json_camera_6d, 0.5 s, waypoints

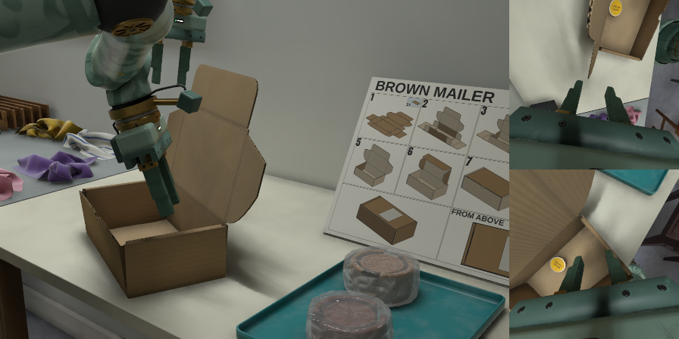R -125 47 878, 30 92 25, -3 27 -96, 38. L -161 -171 1138, -12 98 17, -87 -2 -49, 39. Base. Camera 1196, 0 -96 -28
{"right": {"position": [-0.125, 0.047, 0.878], "rotation": [0.954, -0.277, -0.110, -0.033, 0.268, -0.963], "gripper": 0.038}, "left": {"position": [-0.161, -0.171, 1.138], "rotation": [0.479, 0.204, -0.854, -0.870, -0.018, -0.492], "gripper": 0.039}, "base": [0.000, 0.000, 0.000]}

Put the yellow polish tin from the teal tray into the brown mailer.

{"right": {"position": [-0.117, 0.071, 0.860], "rotation": [0.950, -0.237, -0.202, -0.145, 0.237, -0.961], "gripper": 0.028}, "left": {"position": [-0.161, -0.171, 1.138], "rotation": [0.479, 0.204, -0.854, -0.870, -0.017, -0.492], "gripper": 0.039}, "base": [0.000, 0.000, 0.000]}
